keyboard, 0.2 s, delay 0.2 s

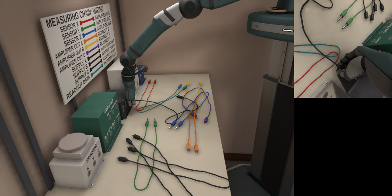R -123 519 1046, -3 79 62, -13 61 -78, 8, tips 15 36 124, 24 58 125, 9 60 125. Base. Camera 567, -4 44 90, 100 9 0

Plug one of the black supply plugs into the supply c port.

> a3 x8
